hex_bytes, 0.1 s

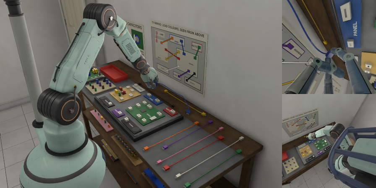R 36 644 1267, 35 80 49, -92 19 35, 25, tips 0 28 103, 17 5 151, -15 5 149. Base. Camera 758, -4 49 87, 100 8 0

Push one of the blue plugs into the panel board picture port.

8488047AB8967FD6A6EE5800800800800800800800800800800800800
